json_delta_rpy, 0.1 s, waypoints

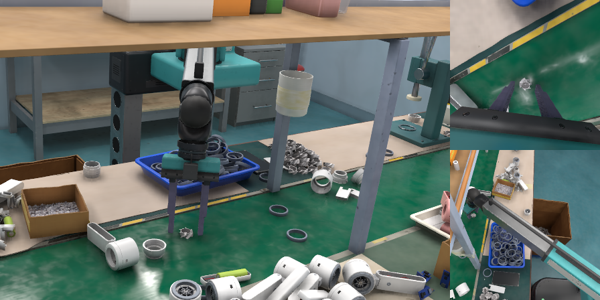R 822 -532 766, 18 -13 -98, 58 82 0, 56. Camera 1776 -1186 1423, -73 57 -37, 58 81 10

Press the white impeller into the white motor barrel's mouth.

{"arm": {"rotation": {"roll": 0.3, "pitch": 0.1, "yaw": 0.1}, "grip": 0.25}}
